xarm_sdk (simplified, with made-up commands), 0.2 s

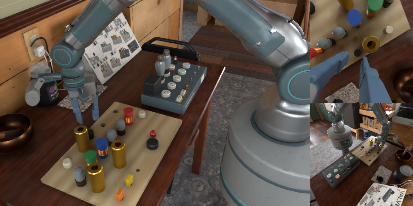R 591 274 108, 0 0 -100, 60 80 0, 34. Camera -32 693 696, 48 -64 -59, -80 -60 0
arm.set_servo_cartesian([590.8, 273.8, 107.7, -180.0, 0.0, 142.9])
arm.set_gripper_position(321)

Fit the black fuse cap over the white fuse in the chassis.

arm.set_servo_cartesian([591.8, 275.3, 71.2, -180.0, 0.0, 142.9])
